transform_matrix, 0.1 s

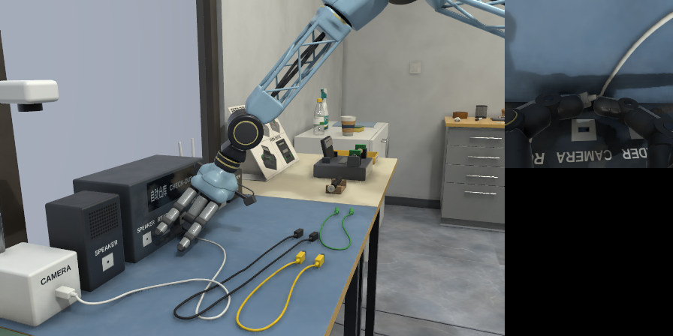R 857 -304 18, 48 -1 -88, 19 98 9, 10, tips 0 -18 158, 30 123 159, 0 15 160, -30 123 158. Camera 603 678 382, 11 -97 -21, -99 -11 -1
matrix: -0.859 0.190 0.476 0.857 0.209 0.978 -0.013 -0.304 -0.468 0.088 -0.880 0.018; gripper: 0.010; thumb: 0.000 -0.018 0.158; index: 0.030 0.123 0.159; middle: 0.000 0.015 0.160; ring: -0.030 0.123 0.158

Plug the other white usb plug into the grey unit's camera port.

matrix: -0.859 0.190 0.475 0.855 0.210 0.978 -0.012 -0.303 -0.467 0.089 -0.880 0.018; gripper: 0.011; index: 0.030 0.125 0.156; middle: 0.000 0.016 0.160; ring: -0.030 0.125 0.157
